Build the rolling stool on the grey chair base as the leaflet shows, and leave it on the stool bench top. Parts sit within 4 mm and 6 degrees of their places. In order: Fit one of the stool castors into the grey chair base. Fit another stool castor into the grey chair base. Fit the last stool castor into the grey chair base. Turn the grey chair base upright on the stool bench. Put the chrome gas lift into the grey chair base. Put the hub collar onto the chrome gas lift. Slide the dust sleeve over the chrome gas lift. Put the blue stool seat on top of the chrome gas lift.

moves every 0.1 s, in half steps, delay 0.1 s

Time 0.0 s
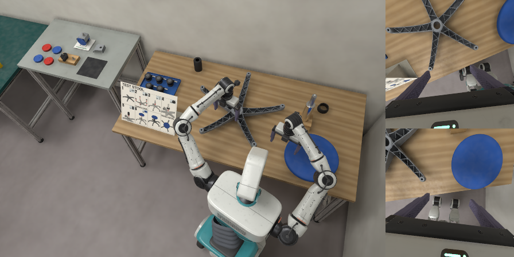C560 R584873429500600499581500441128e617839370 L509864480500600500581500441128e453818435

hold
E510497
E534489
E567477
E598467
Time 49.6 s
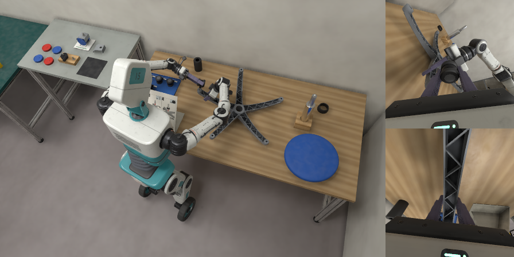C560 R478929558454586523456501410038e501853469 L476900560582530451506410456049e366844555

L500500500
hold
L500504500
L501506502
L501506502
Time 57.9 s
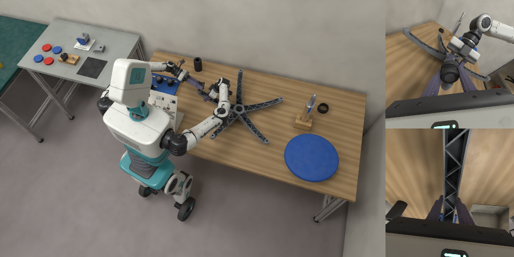C560 R478930557454586522456500410038e501854469 L475909563582542462493441420049e362843556

L497514499
L497514499
hold
hold
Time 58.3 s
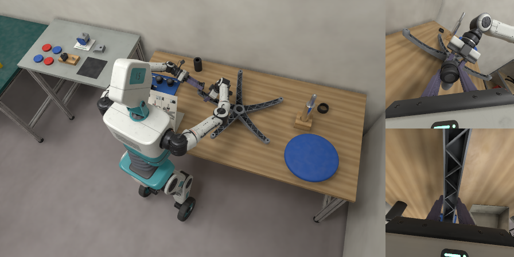C560 R478931557454586522456499410038e501854469 L475910563583541462493441420049e362844556

hold
L497508499
L497506499
L498502496
L500498496
L498494496
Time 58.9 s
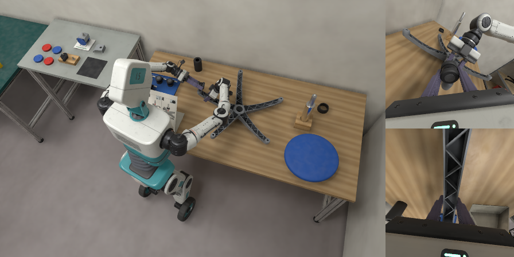C560 R479930557454586522456500410038e502854469 L475909563582542462493441420049e362843556

L498492496
L498490496
L498488496500500500500
L498490496
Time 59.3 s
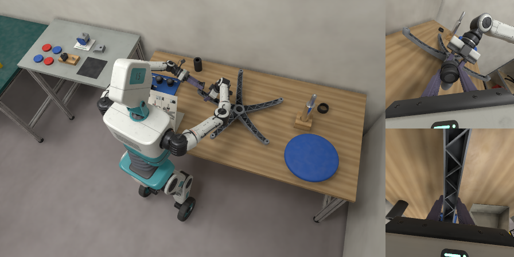C560 R479929557454586523456501410038e502854468 L475908562582543461493441420049e362841556

L500492496
hold
hold
L499496498499500498517
L499498498
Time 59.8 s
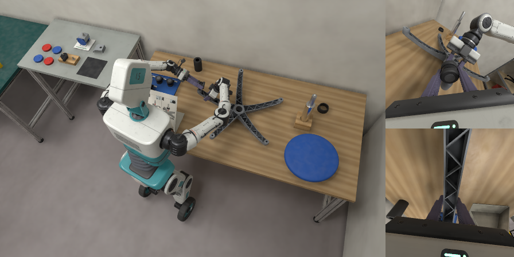C560 R478929557455586523456501410038e502853468 L475907562581543461493441420049e362841556

L499500498
L498500496
L497502499
L498504501
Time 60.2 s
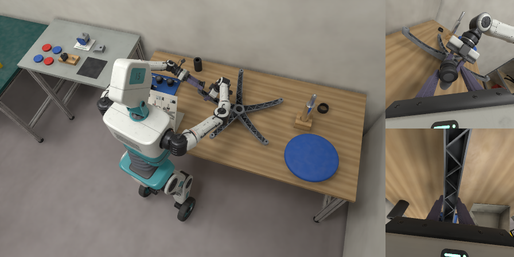C560 R479929558454586523455500411038e502854469 L475907562582543461493441420066e362841556

hold
hold
hold
hold
L496498502
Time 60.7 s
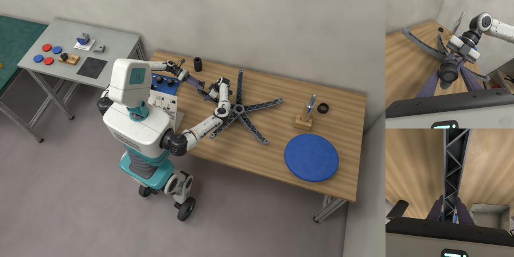C560 R478929558454586523455500411038e502854469 L475908562582542461493441420066e362842556

L488498503
L475494507
L462490508
L452488510
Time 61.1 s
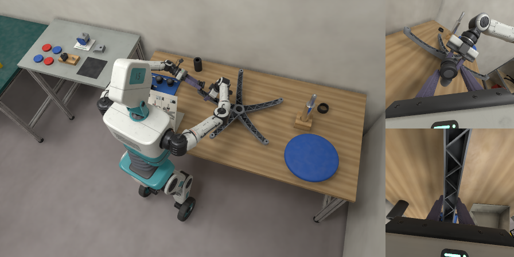C560 R478929558454586523455500411038e502854469 L471907563582542461493441420066e359841557

L449488509
L454490509506504499500
L457496512514508498500
R501502497 L462498512522512495500
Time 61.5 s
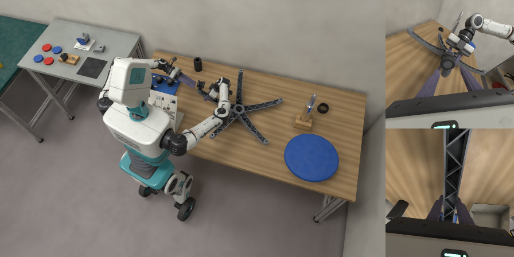C560 R478929558454586523455500411038e502854469 L460905566581544462491444418066e349837558

R501506497497504499500 L466502512528516494500e481484502
R499514498496504495500 L470502511532518493500
R498518501495504493500 L470502511532518493500
R496524502494504492500 L468502512532518493500
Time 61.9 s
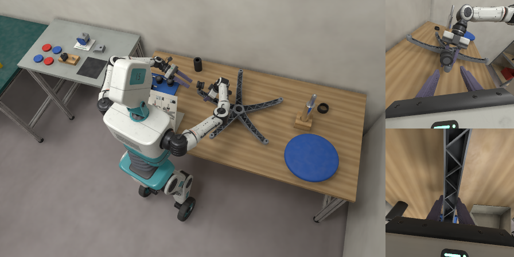C560 R478932558457588522455501411038e501854470 L452905569579548462477466409066e343834559

R496528500493502490500 L468502512530518494500
R497530499493502490500 L470502511531518496500
R498528501493504490500 L470504511531518496500
R498526501493504490500 L468504512530518494500
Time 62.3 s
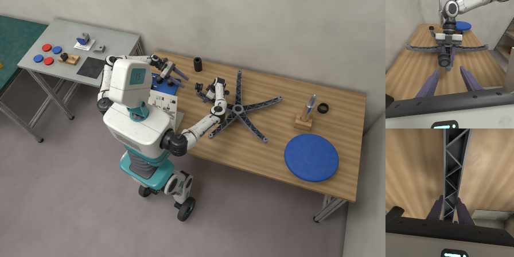C560 R477937558463591519455500411038e497855473 L446905571576553464465487407066e339833558

R497522499494504492500 L468504512530520494500
R498516496494502496500 L468502512531520496500
R498508496496502500500 L469502513529518496500
L480502509516512497500
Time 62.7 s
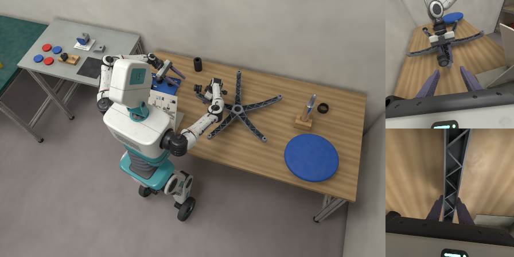C560 R476941559469594516455501411038e494856476 L439906574574558466451510413066e335832558

hold
L499502498500500500500
hold
L500500500
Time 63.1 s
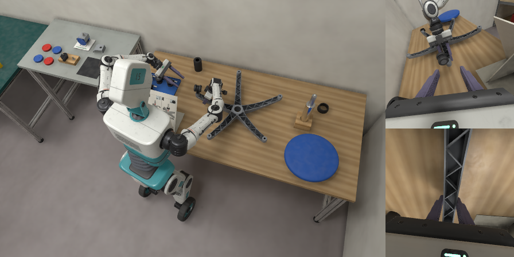C560 R476941559469594516455501410038e494856476 L437906575573559466448515416066e333832558

R501500497498504501532 L498500501503502501500
L486500504513510499500
L473502507524518496500
L468504512528520494500
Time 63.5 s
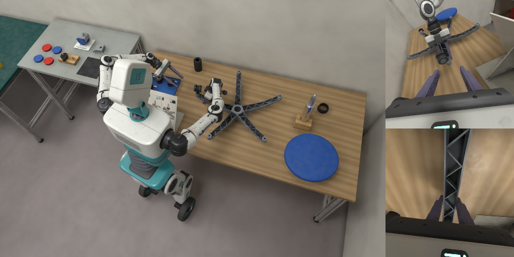C560 R476941559469594516455501410038e494856476 L435906575572561466444521420066e332831558

L468504512528522494500
R500500500499502503500 L467504514529522496500
L465506515529522496500
R498498501 L466506512529524496500
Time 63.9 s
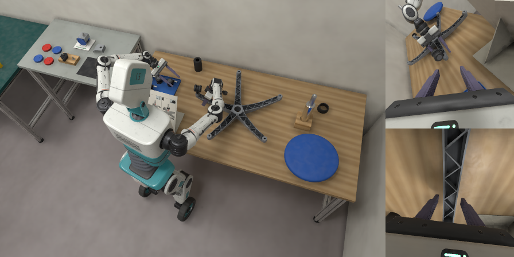C560 R477941558468593516454500411070e494856476 L428907578569566469433539437066e328831557

R500494500e501488502 L466506512529524496500
R506482498 L466506512527524497500
R511468495 L465506511527526497500
R515458494 L463506511527526497500
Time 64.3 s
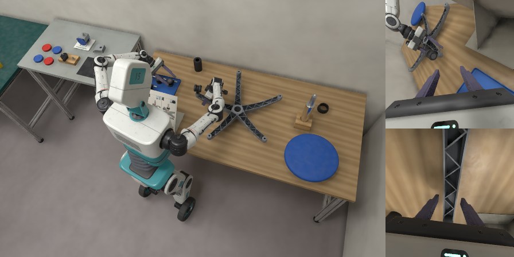C560 R477938558468593516454500411070e496853475 L419909581564571471424554464066e323830555

R516450491 L463506511527524497500
R515450489 L463508511525524498500
R514454487500498500500 L463508511526526500500
R510462483500492500500 L463508511526526500500
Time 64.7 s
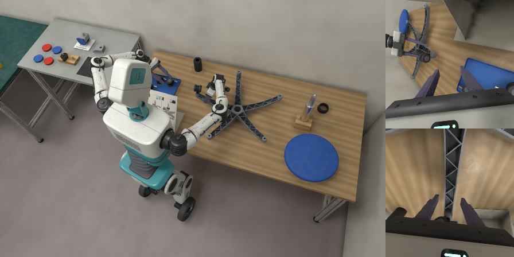C560 R480928556469594516454500411070e500849472 L412910583561575473421560488066e319830554

R505470476500486500500 L463508511525526498500
R500482465498480501500 L462508512525526498500
R497492458498476501500 L462508514526526500500e484494494
R494496457500474500500 L462508514526528500500
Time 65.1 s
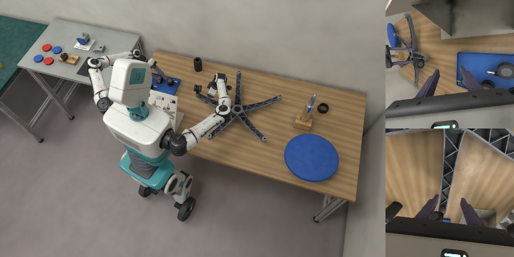C560 R481923550467594512465500406070e505845468 L404911586557579477422561516066e315831553

R494496457500472500500 L463510511524528501500
R494498455500472500500 L462510512524526501500
R494498455500472500500 L462510514524526501500
R493496453498472501500 L463508511524528501500
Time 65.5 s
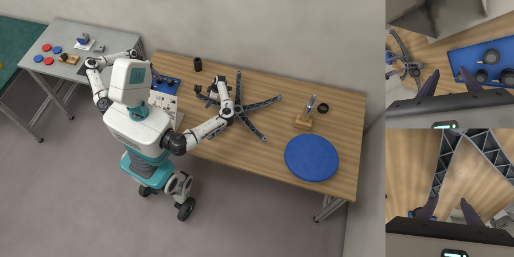C560 R480922538465594505488501401070e510844461 L394914589552584482430554547066e310830550

R492496456498472501500 L463510509522530501500
R494498455500472500500e514490481 L463510511523530503500
R495500452500472500500 L463510511523528503500
R501500452498472501500 L463508509523528503500
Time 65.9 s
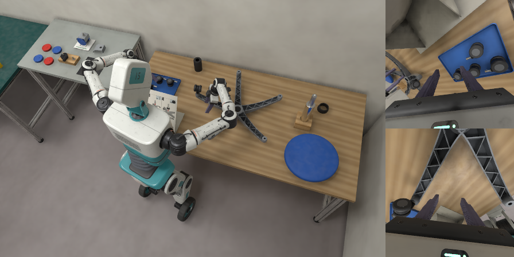C560 R478921528465594497510501400070e513843457 L386916591547587486443542570066e306831549

R504500453498472501500 L461508510523530503500
R511500454500472500500 L462508512520530502500
R520502455500474500500 L462510512520528502500
R523504453498474501500 L463510509521530504500
